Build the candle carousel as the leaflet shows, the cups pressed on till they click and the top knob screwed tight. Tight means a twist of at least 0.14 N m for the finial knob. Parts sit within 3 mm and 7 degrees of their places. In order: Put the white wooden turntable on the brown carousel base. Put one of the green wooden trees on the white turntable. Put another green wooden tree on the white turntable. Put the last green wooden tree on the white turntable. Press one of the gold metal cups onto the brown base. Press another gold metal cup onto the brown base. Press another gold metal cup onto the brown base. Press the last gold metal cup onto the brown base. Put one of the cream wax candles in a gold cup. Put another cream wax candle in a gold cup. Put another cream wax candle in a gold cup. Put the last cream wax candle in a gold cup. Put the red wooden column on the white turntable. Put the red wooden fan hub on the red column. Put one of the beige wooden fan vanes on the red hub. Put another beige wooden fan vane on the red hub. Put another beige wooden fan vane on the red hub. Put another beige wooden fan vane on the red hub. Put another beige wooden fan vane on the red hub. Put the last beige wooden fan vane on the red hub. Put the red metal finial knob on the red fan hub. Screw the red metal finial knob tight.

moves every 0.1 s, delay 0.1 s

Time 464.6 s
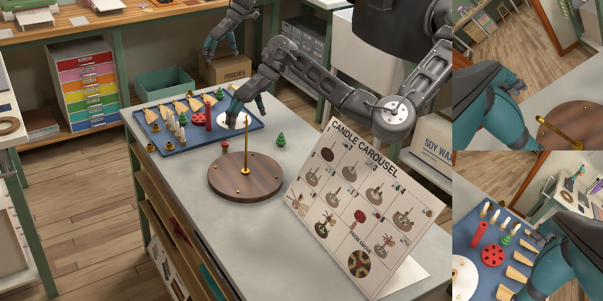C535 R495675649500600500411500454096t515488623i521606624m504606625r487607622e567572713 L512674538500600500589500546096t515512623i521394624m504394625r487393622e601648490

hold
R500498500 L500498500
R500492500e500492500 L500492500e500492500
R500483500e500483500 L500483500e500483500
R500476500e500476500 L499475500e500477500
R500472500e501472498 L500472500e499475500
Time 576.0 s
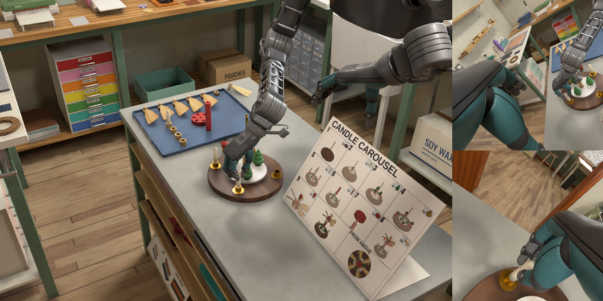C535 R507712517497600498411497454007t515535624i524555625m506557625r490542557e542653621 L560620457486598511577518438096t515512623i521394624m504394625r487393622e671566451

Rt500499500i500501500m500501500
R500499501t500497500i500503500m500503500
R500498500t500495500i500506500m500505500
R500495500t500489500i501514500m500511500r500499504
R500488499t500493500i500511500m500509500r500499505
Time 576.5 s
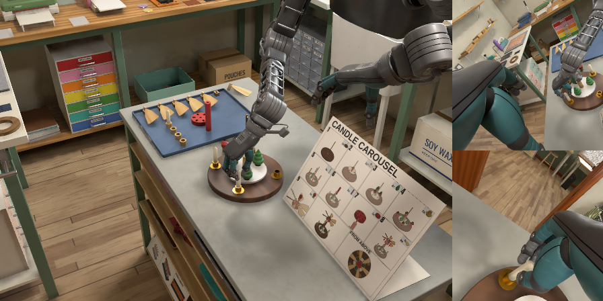C535 R507712518497600498411497454012t514532624i524558625m506560625r490542557e542653621 L561620457486598511577518438096t515512623i521394624m504394625r487393622e671566451

R500480501i500507500r500499506e494498503
R497470505m500501500r500499505e491497508
R492465513e490497514
R483469528500502500500e489496526
R475478542500503500500r500500501e488495537
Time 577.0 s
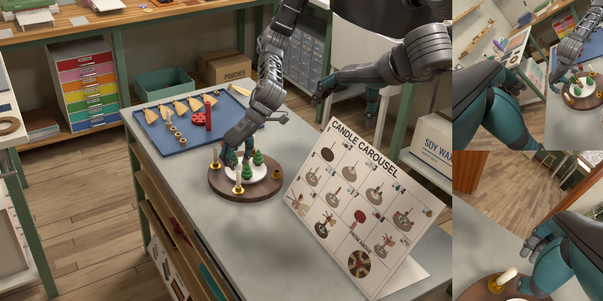C535 R506700520497600498411496454029t515525624i524568625m506568625r490540565e539652624 L561620457486598511577518438096t515512623i521394624m504394625r487393622e671566451

R470491550500503500500e489494544
R469500551500503500500e492492545
R469504552501504500500e494490543
R468504552501505500500e495488542
R466505551500505500500e495486540
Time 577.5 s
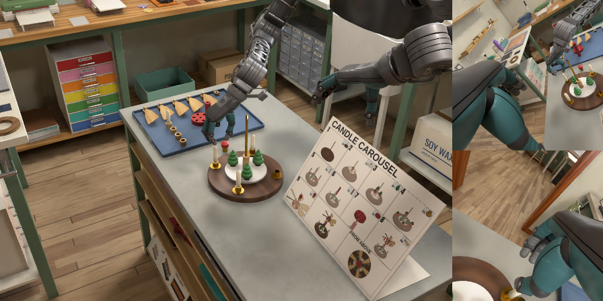C535 R491695544497600498409496459029t515525624i524568625m506568625r490540566e534649646 L561620457486598511577518439096t515512623i521394624m504394625r487393622e671566451

R465506551500505500500e495483538
R465506552500505500500
R466505553500504500500
R467504554500504500500
R467503554500504500500
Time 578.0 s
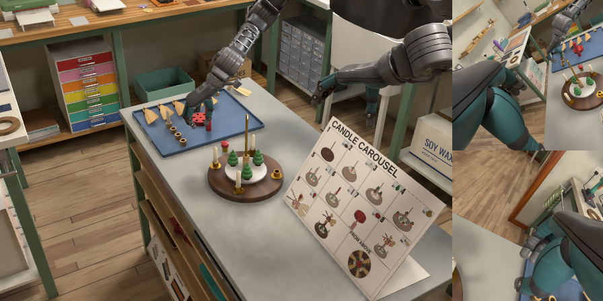C535 R474698571497600498406496467029t515525624i524568625m506568625r490540566e532640665 L561620457486598511577518439096t515512623i521394624m504394625r487393622e671566451

R467503553500505500500
R467503552500505500500e496476525
R468504551501505500500e495476522
R468505551501504500500
R470509549500503500500
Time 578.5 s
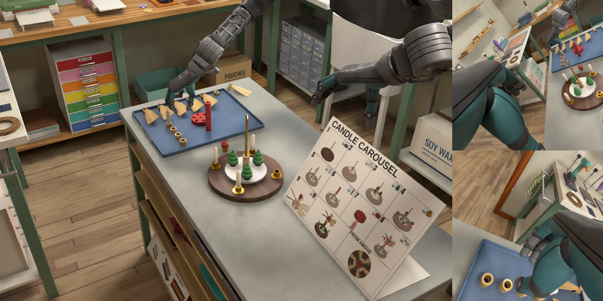C535 R457700599497600499403497474029t515525624i524568625m506568625r490540566e531628680 L561620457486598511577518439096t515512623i521394624m504394625r487393622e671566451

R473513544
R479517534500502500500
R485519523
R492518512
R497514505
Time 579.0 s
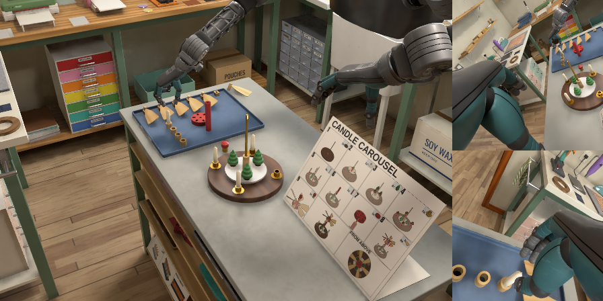C535 R445707619497600499402497478029t515525624i524568625m506568625r490540566e530624683 L561620457486598511577518439096t515512623i521394624m504394625r487393622e671566451

R500508500
hold
R500500500
hold
R500502500
R500510500
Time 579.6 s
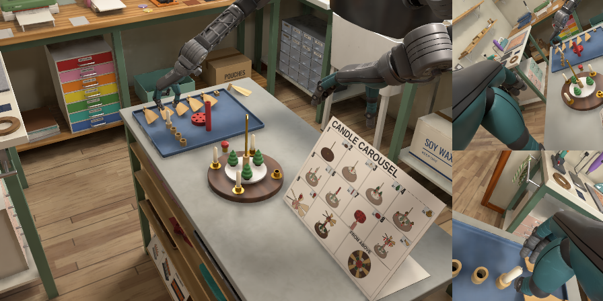C535 R444710620497600499402497478029t515525624i524568625m506568625r490540566e531625682 L561620457486598511577518438096t515512623i521394624m504394625r487393622e671566451

R499518499500500501500
R499520499
R498516500t500506500i500495500m500494500
R498510501m500496500
Rt501506499i500498500m500498499r500500499
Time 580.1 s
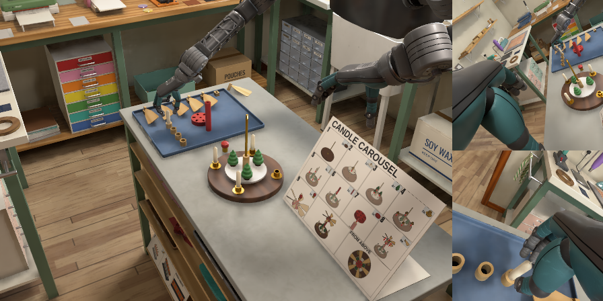C535 R444718620496600499402496478027t515526624i524568625m506567625r490540566e531630679 L561620457486598511577518438096t515512623i521394624m504394625r487393622e671566451

R500501500t500503500i500496500m500496500r500500501
Rt500503500i500495500m500496500
Rr500500501
Rt500504500i500495500m500495500
Rt500504500
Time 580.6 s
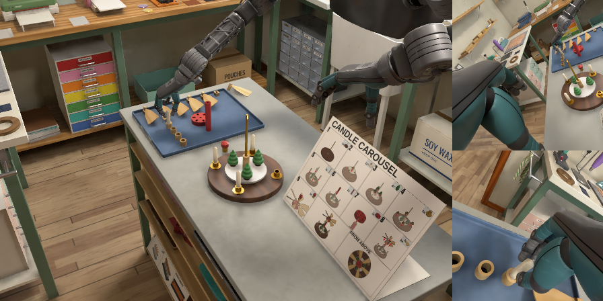C535 R443719620496600499402496478013t515532624i524560625m506561625r490540567e531630678 L561620457486598511577518438096t515512623i521394624m504394625r487393622e671566451

Rt500501500i500499500m501500500
R500499500t501505499i499497499m500499499r500500498
R500494500t501508497i499496498m500497498r500500497
R500487500r500500497
R499484500t501508498i499495499m500496499r500500497
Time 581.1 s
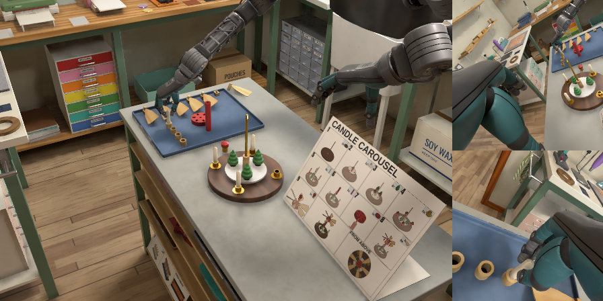C535 R444718620496600499402496478008t515536624i524558625m506558625r490540565e531630678 L561620457486598511577518438096t515512623i521394624m504394625r487393622e671566451

R500483500t501507498i499495499r500500497
R509479496t500505499i499496499m500498499r500500497
R520476490r500500497e502486515
R535479481r500500497
R546484473t501507498i499496499r500501498
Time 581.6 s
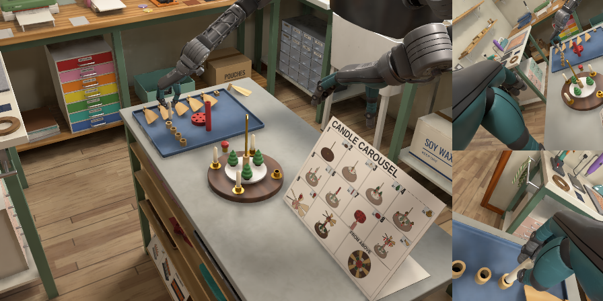C535 R447708618496600499402496478007t515536624i524557625m506557625r490540560e532625684 L561620457486598511577518438096t515512623i521394624m504394625r487393622e671566451

R553488468m500497499r500501498
R553489467t501509497i499495498r500501498
R551490466r500501498
R550491465i499494498m500496499
R549490462r500501499e510519488
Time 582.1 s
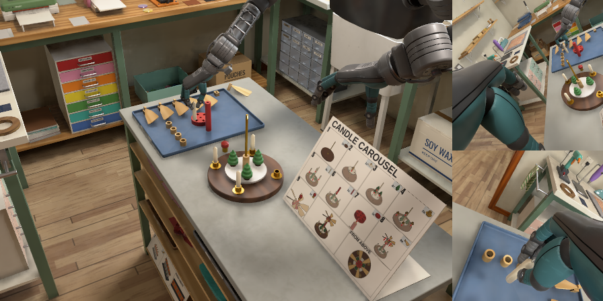C535 R472701602496600499402496478006t515536624i524557625m506557625r490542557e539627686 L560620457486598511577518439096t515512623i521394624m504394625r487393622e671566451

R549488460500499499500t501507498i499495499
R548487458500495500500t501505499i499496499m500498499
R548489458500491500500r500500501
R545490458501486500500
R543490457501482499500e499514480
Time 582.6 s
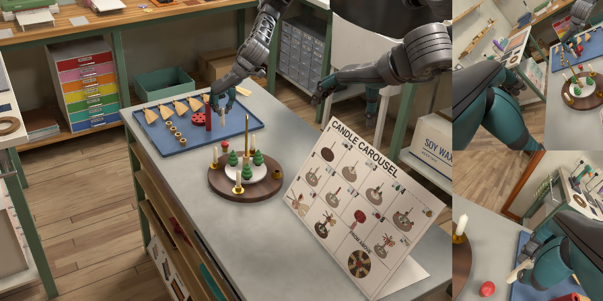C535 R497695582496600499404495472007t515535624i524557626m507557625r490543556e544638678 L561620457486598511577518438096t515512623i521394624m504394625r487393622e671566451

R543489457500480499500e497513479
R545489456500479500500e499514477
R545489454500479500500e500516472
R543488453500479500500e498516467
R539490454500480499500e497515465
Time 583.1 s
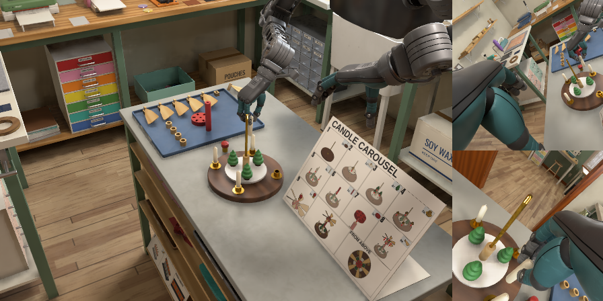C535 R520689559496600499419496441007t515535624i524557626m507557625r490542557e544646666 L561620457486598511577518438096t515512623i521394624m504394625r487393622e671566451

R536495456500481499500e497513465
R529510464499483500500e498508473
R522526474499486500500
R512536486500490500500
R504536492500494499500t500507498
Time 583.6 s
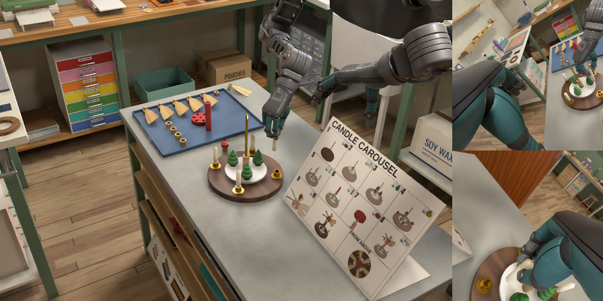C535 R537692538496600498442496419007t515535624i524557626m507557625r490542557e543652651 L561620457486598511577518438096t515512623i521394624m504394625r487393622e671566451

R500528497t501508497i499495498m499497499
R501518500499499500500r500500499
R501509501t501505498i500496498m500498499
Rr499500500
Rt501506499i499496499r500500501
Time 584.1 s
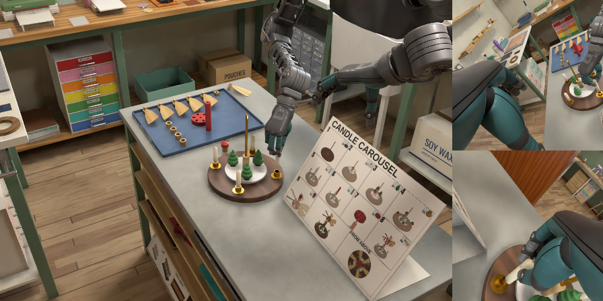C535 R538704536497600497446496416006t515536624i524557625m506557625r490542556e545653650 L561620457486598511577518438096t515512623i521394624m504394625r487393622e671566451

R500500500i499497499
hold
R500504499
R500507499499500499500
R500508499
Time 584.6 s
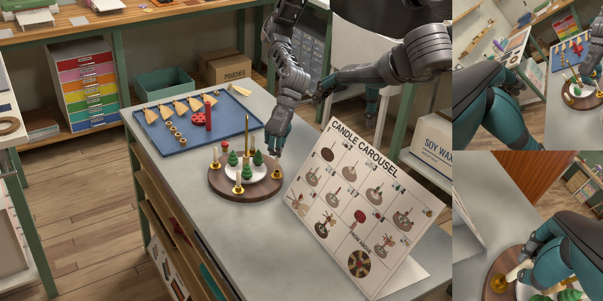C535 R538705536497600497446496416007t515536624i524557625m507557625r490542557e545653650 L561620457486598511577518439096t515512623i521394624m504394625r487393622e671566451

R500507501
R500507500
R500508500
R500511500
R501513500
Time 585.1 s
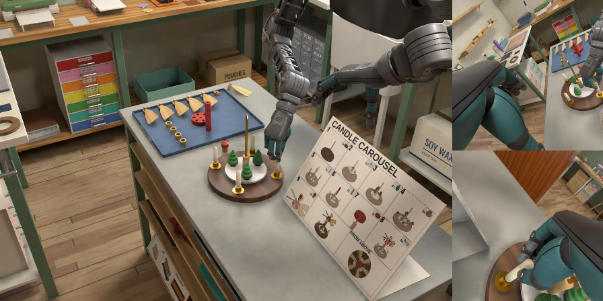C535 R538709536498600496446495416007t515536624i524557625m507557625r490542557e546653650 L561620457486598511577518439096t515512623i521394624m504394625r487393622e671566451

R501510500
R500504500
Ri499496499
Rt501507498i499495499m499497499
Rt501506498i499496499m500498499
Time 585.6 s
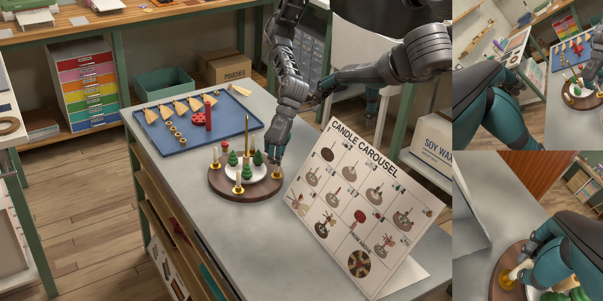C535 R538712536498600496446495416007t515536624i524557625m506557625r490542557e547653650 L560620457486598511577518438096t515512623i521394624m504394625r487393622e671566451

R500501500t500502500i500499500m500499500
Rt500499500i500501500m501501500
R499500500t500497500i500504500m500504500
R499499501t500495500i500506500m500506500
R499497501t500489500i500511499m500511500r500499504
R500494501t500492500i500508500m500508500r500498506
R500486501r500498506e494497501
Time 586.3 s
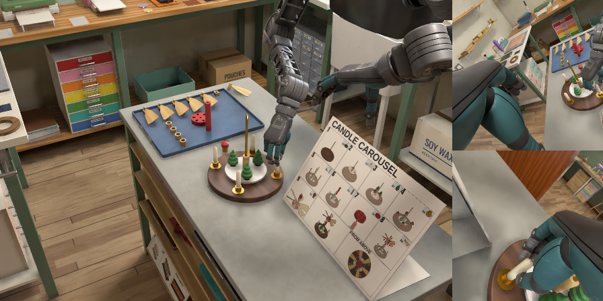C535 R538711536498600496446495416023t515528624i524566625m507566625r490542559e546653650 L561620457486598511577518438096t515512623i521394624m504394625r487393622e671566451

R500478503t500496500i500504500m500504500r500499505
R496474510500501500500t500496500i500504500m500504500
R493475520501502500500r500500502
R486483536501506500500
R480491547500510500500
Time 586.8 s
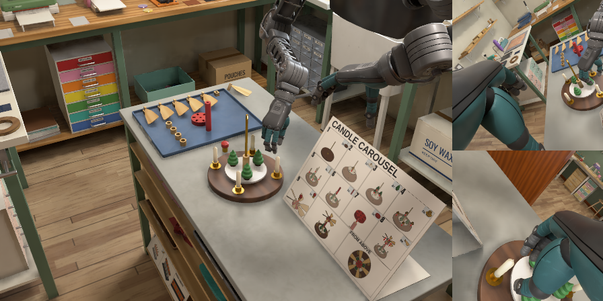C535 R536700542497600497445496417035t514522624i524572625m507572625r490540566e544651654 L561620457486598511577518438096t515512623i521394624m504394625r487393622e671566451

R475496554500513500500e499477547
R472496555500515500500e498473545
R470496554500516500500e499471542
R470496553501517500500e499470538
R467496550501517500500
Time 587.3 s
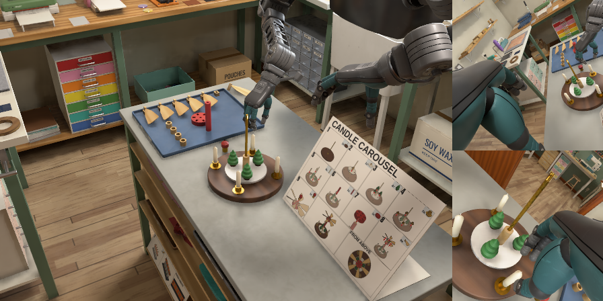C535 R522698570497600497426496433036t514522624i524572625m507572625r490540566e543639677 L561620457486598511577518439096t515512623i521394624m504394625r487393622e671566451

R464496548500517500500
R463496547500516500500
R462496546501516500500
R459495544501517500500
R457495542500517500500e488468514
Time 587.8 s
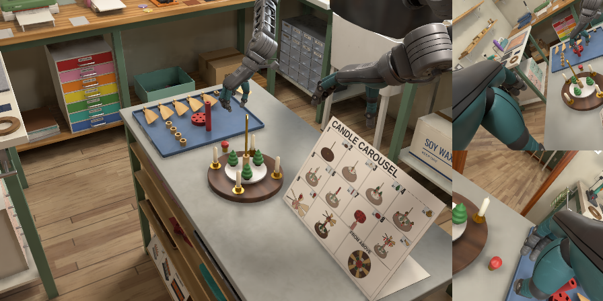C535 R504695594497600498409496458036t514522624i524572625m507572625r490540566e541622692 L561620457486598511577518439096t515512623i521394624m504394625r487393622e671566451

R457496538500514500500
R459498534501511501500
R467503527501507500500
R476508520500504500500
R486510512
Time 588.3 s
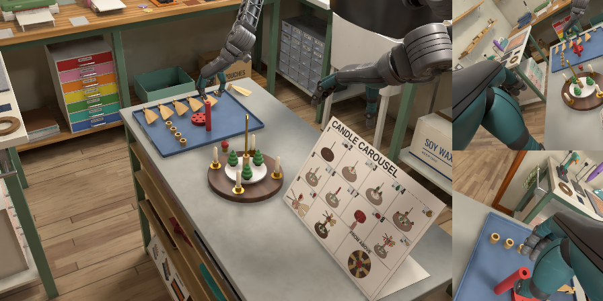C535 R484695612497600499403497477036t514522624i524572625m507572625r490540566e536609697 L561620457486598511577518439096t515512623i521394624m504394625r487393622e671566451

R495511506
R499507502
hold
hold
R500512499
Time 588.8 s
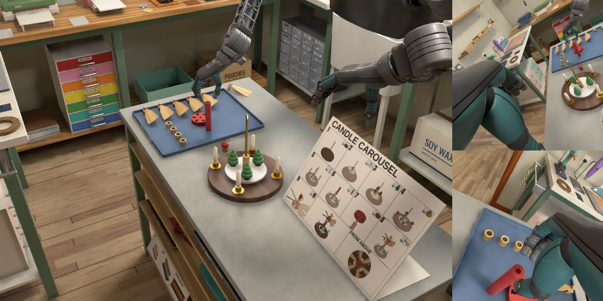C535 R482698615496600499403496478036t514522624i524572625m507572625r490540566e536609697 L561620457486598511577518438096t515512623i521394624m504394625r487393622e671566451

R500524498
R501528499
R500521500t501507500i500494500m500495500
R499512501t501511500i500488500m500489500
R500505500t501506500i500494500m500495501
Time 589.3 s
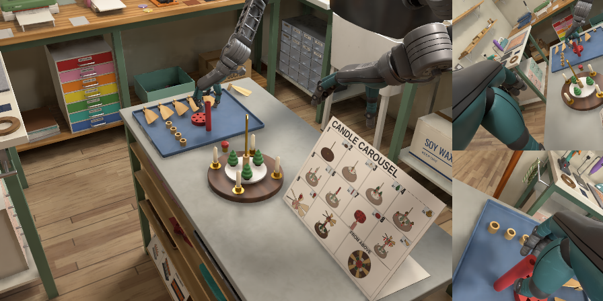C535 R482708614496600499403496478030t515525624i524570625m507570625r490540566e539617694 L561620457486598511577518438096t515512623i521394624m504394625r487393622e671566451

Rt500505499i499498499m500498500r500500499
R500500500t500503500i499497500m500496500r500500501
R500500500t500502499i499497499m500497499r499500500
Rt500505499i500495500m500496499r500500499
R500499500t501510497i500495499m499496498r500500497
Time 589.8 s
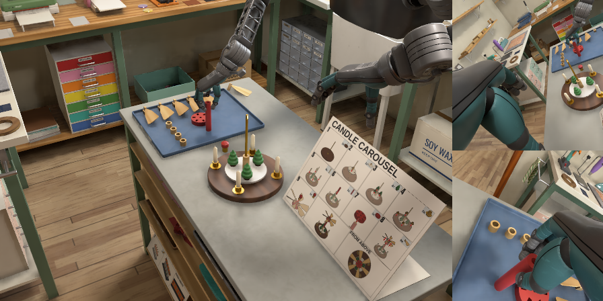C535 R482709614496600499403496478017t515531624i523562625m507563625r490540566e540618694 L561620457486598511577518438096t515512623i521394624m504394625r487393622e671566451

R500493500
R500485500t501510497i499495498m500495498r500500497
R499481500r500500497
R500479499
R503472495i499495499r500500497
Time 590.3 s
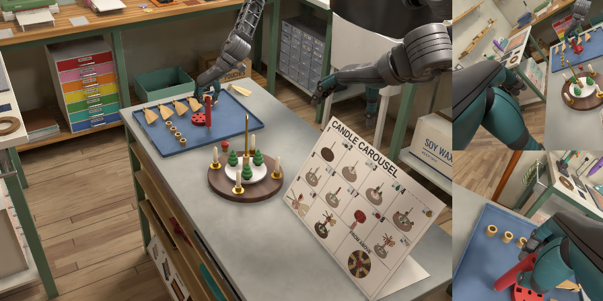C535 R481703614496600499403496478014t516533624i524561625m507563625r490540561e538614695 L561620457486598511577518439096t515512623i521394624m504394625r487393622e671566451

R506464488500499500500
R511459474500495500500r500501497e490490499
R516458461500492500500e491503493
R522461452500489500500e493516488
R526464450500488499500r500501498
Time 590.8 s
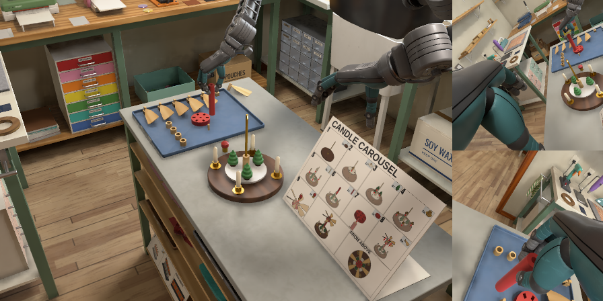C535 R487684602496600499405496471014t516533624i524561625m507563625r490541558e535609696 L560620457486598511577518439096t515512623i521394624m504394625r487393622e671566451

R525465450500487499500
R522464451500487500500
R521463450500488500500
R523463448500488500500
R524464448500487500500
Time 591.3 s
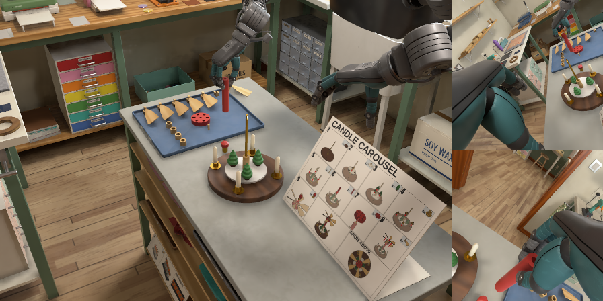C535 R499665576497600498413496450014t516533624i524561625m507563625r490542556e530624683 L561620457486598511577518438096t515512623i521394624m504394625r487393622e671566451

R524465449500487500500e480524446
R521466451500489499500
R519468454500491499500
R518475460499493500500
R515484468499496500500
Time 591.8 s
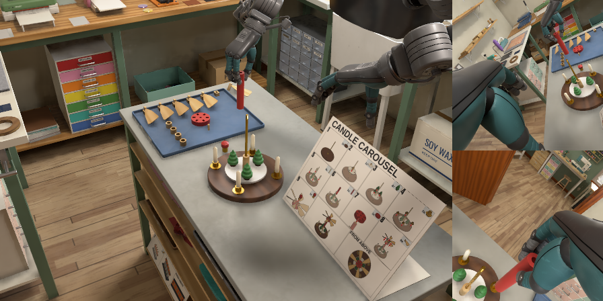C535 R510648551498600498425497434014t516533624i524561625m507563625r490542556e521637655 L560620457486598511577518438096t515512623i521394624m504394625r487393622e671566451

R510495478
R505502487
R502504495
R500502499500500500500
hold
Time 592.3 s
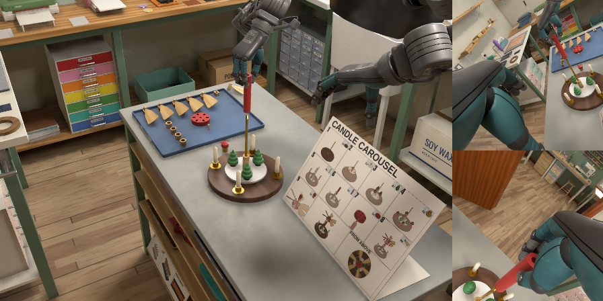C535 R514646542498600497426496433014t516533624i524561625m507563625r490542556e519639642 L561620457486598511577518438096t515512623i521394624m504394625r487393622e671566451

hold
R500502500499500500500
R500504501498500500500
R500505501
R499504501498500500500
hold
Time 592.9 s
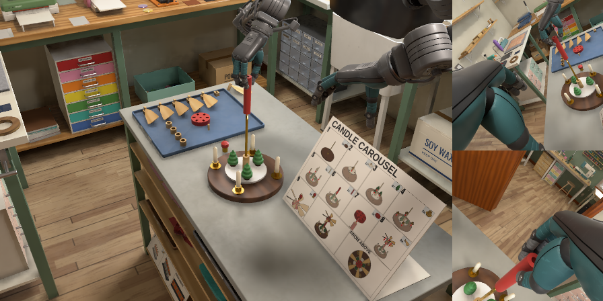C535 R514648543498600496426495432014t516533624i524561625m507563625r490542556e520640644 L561620457486598511577518439096t515512623i521394624m504394625r487393622e671566451

hold
hold
R500501500
R501503500
R501504500
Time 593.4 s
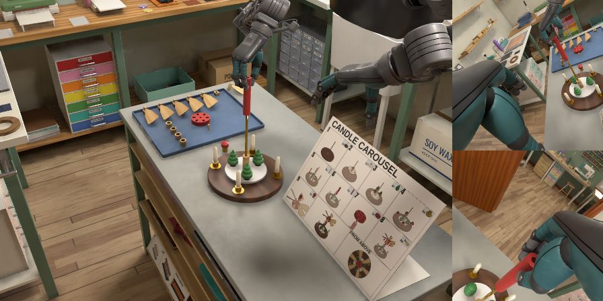C535 R513649543498600494426494433014t516533624i524561625m507563625r490542556e521640645 L561620457486598511577518439096t515512623i521394624m504394625r487393622e671566451

R500505500
R500505500
R500505500
hold
hold
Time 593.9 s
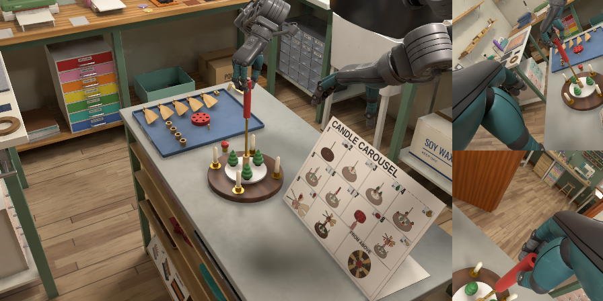C535 R514651543498600494426494433014t516533624i524561625m507563625r490542556e521640646 L561620457486598511577518438096t515512623i521394624m504394625r487393622e671566451

hold
R500503500
R500506501
R500508501
R500507500
R500504500
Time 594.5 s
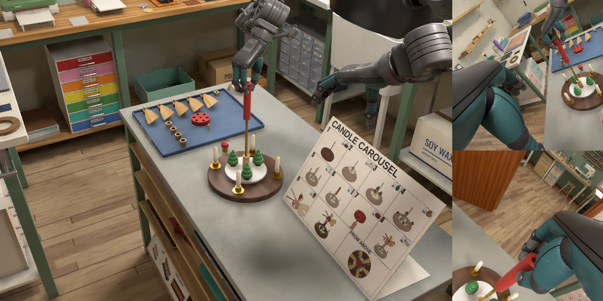C535 R514653543498600494426495433014t516533624i524561625m507563625r490542556e522641647 L561620457486598511577518438096t515512623i521394624m504394625r487393622e671566451

hold
R500500500
Rt500508498i499494498m499495499r500501500
R500502500
R500513500
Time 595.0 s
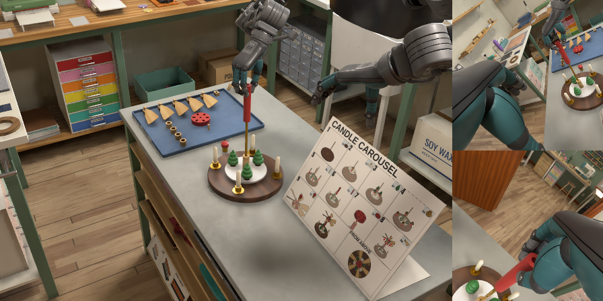C535 R514654543498600494426494433014t515533624i524561625m506562625r490543556e523641647 L561620457486598511577518438096t515512623i521394624m504394625r487393622e671566451

R500527500501500500500e505502508
R500537500e507503511
R500541501
R500543501
R500544501
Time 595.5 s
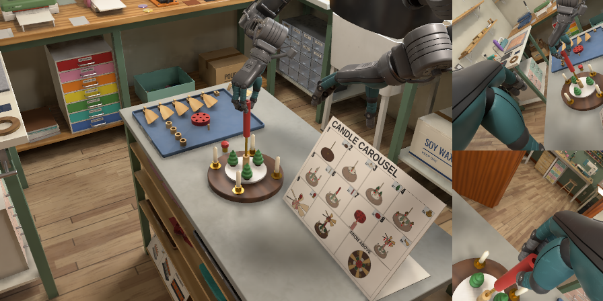C535 R514670543498600495426495432014t515533624i524560625m506562625r490543556e526642651 L560620457486598511577518438096t515512623i521394624m504394625r487393622e671566451

R499538501
R500531501
R500523501
R500516501
R500509501
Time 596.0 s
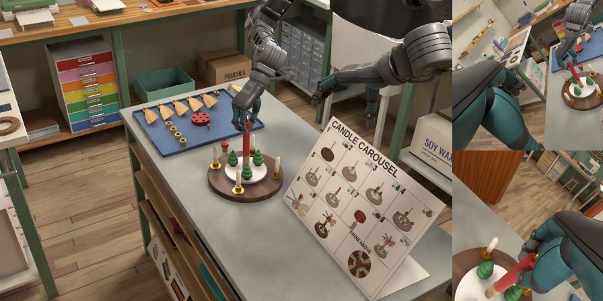C535 R514686543498600495427495432014t515533624i524561625m506562625r490543556e531645654 L561620457486598511577518438096t515512623i521394624m504394625r487393622e671566451

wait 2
R500501500t500507498i499496499m501497499
R500500500t500502500i500499500m500499500
Rt500499500i500501500m500501500
R500499500t500497500i500503500m499503500
R500497500t500495500i500505500m500505500
R500494500t500490500i500511500m500510500r500498504
R500489501t500492500i500509500r500497506e494496499
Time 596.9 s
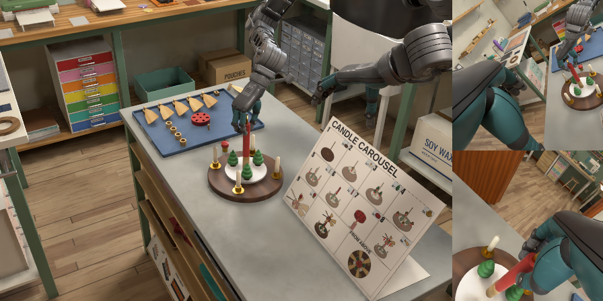C535 R514687543498600495426495432020t515530624i524564625m505565625r490543556e531645654 L561620457486598511577518438096t515512623i521394624m504394625r487393622e671566451

R500483501m501505500r500498508
R500479501i500501500
R499479502t500494500i500505500m500505500r500500504
R496484508t500483500i500517500m500516500
R490491518501502500500t500474500i500524500m500525500
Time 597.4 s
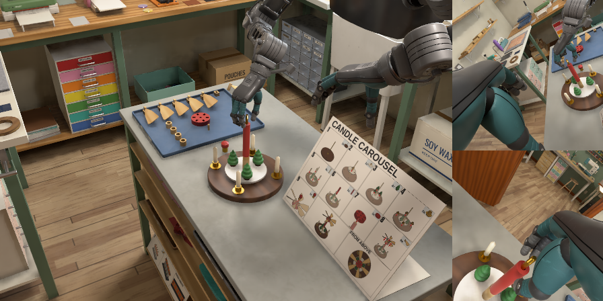C535 R514679543498600495426495432037t515521624i524573625m506573625r490540564e529643654 L561620457486598511577518438096t515512623i521394624m504394625r487393622e671566451

R484505534501505500500t500479500i500520500r500500501
R478517547501508500500
R475525554501512499500e507478546
R474526553501515499500e508478540
R474527553501517500500e509478536
